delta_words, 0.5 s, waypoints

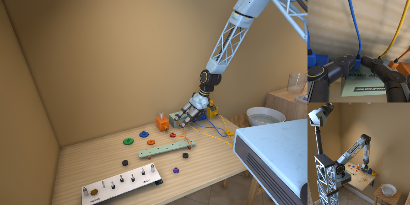R 197 564 908, -27 96 11, -82 -17 -55, 8, tips 0 -19 175, 30 113 166, 0 13 177, -30 114 166. Camera 610, -3 43 90, 100 7 0

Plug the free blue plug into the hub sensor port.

R left 7 away 8 tipaway 2 tipleft 2 close 8t500524489i500484509m500465480r500485509
